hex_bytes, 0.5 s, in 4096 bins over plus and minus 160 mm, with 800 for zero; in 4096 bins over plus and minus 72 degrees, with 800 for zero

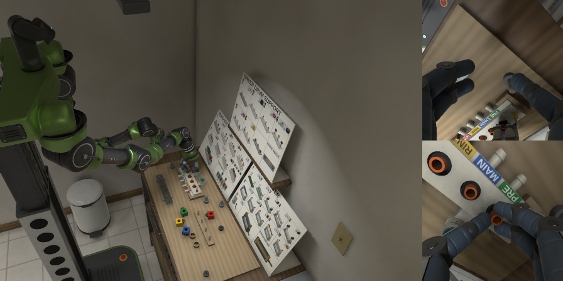R -79 1293 1278, -13 99 3, -95 -13 30, 2, tips 0 -10 145, 12 10 146, -12 8 146. L -244 1229 1334, 1 100 0, 54 0 84, 39, tips 0 29 146, 12 -27 146, -12 -27 146. Base. Camera 1353, 2 65 76, 100 -4 0

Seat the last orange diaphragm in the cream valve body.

7FB7F0841800800800FFF800800800800800800800800800800800800800800800B0C800800800800800800800800800800800800
